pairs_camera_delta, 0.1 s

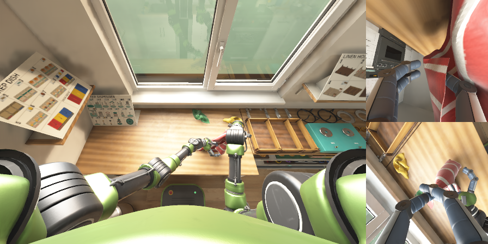R 317 65 790, 18 25 95, -49 86 -14, 0, tips 0 11 138, 12 -6 143, -12 17 144. L 268 229 933, 78 56 27, 39 -78 49, 24, tips 0 21 144, 12 -20 146, -12 -20 146. Base. Head 0 58. Camera 1808, 0 -53 -85

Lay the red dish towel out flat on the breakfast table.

R: position x=+0 y=+0 z=+0 thumb thumb_x=+0 thumb_y=+14 thumb_z=-10 index index_x=+0 index_y=-16 index_z=-10 middle middle_x=+0 middle_y=-11 middle_z=-4 | L: position x=-4 y=-2 z=+6 grip=-5 thumb thumb_x=+0 thumb_y=-2 thumb_z=+1 index index_x=+0 index_y=+4 index_z=+1 middle middle_x=+0 middle_y=+3 middle_z=+1 | base forward=+0 left=+0 turn_left=+0.0
